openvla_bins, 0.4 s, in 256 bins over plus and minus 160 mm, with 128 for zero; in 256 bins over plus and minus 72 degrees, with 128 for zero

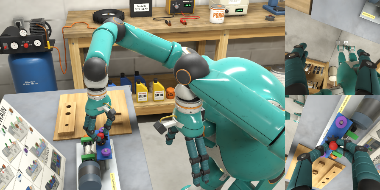R -138 127 1021, 0 86 51, -71 36 -60, 20, tips 0 -19 146, 12 18 147, -12 18 147. L 101 153 748, 1 86 51, -41 -46 78, 126, tips 0 75 145, 12 -74 147, -12 -74 147. Base. Camera 742, -1 -86 -51

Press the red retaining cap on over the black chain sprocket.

128 124 125 128 128 128 48 128 127 128 128 129 128 128 129 128 128 128 128 128 128 128 255 128 128 128 128 128 128 128 128 128 128 128 128
